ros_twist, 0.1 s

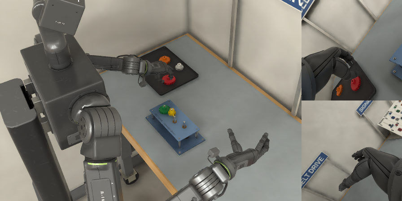R 441 -365 385, 63 78 1, 78 -63 -7, 81, tips 13 -10 103, 18 89 104, 3 89 105, -11 90 102, -24 88 86. L 502 244 106, 36 9 -93, -93 16 -34, 23, tips 12 -21 104, 20 -57 105, 6 -57 105, -8 -33 55, -18 -33 50. Base. Camera -86 -937 1275, 28 66 -70, 89 -46 -8

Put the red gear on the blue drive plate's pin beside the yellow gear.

right_twist: {linear: {x: 0.000, y: 0.000, z: 0.000}, angular: {x: 0.00, y: 0.00, z: 0.00}}
right_gripper: {position: 0.081}
right_thumb: {thumb_x: 0.000, thumb_y: 0.000, thumb_z: 0.000}
right_index: {index_x: 0.000, index_y: 0.000, index_z: 0.000}
right_middle: {middle_x: 0.000, middle_y: 0.000, middle_z: 0.000}
right_ring: {ring_x: 0.000, ring_y: 0.000, ring_z: 0.000}
right_little: {little_x: 0.000, little_y: 0.000, little_z: 0.000}
left_twist: {linear: {x: 0.068, y: 0.158, z: -0.060}, angular: {x: 0.07, y: -0.34, z: 0.32}}
left_gripper: {position: 0.023}
left_thumb: {thumb_x: 0.000, thumb_y: 0.000, thumb_z: 0.000}
left_index: {index_x: 0.000, index_y: 0.000, index_z: 0.000}
left_middle: {middle_x: 0.000, middle_y: 0.000, middle_z: 0.000}
left_ring: {ring_x: 0.000, ring_y: 0.000, ring_z: 0.000}
left_little: {little_x: 0.000, little_y: 0.000, little_z: 0.000}
cmd_vel: {linear: {x: 0.000, y: 0.000}, angular: {z: 0.00}}
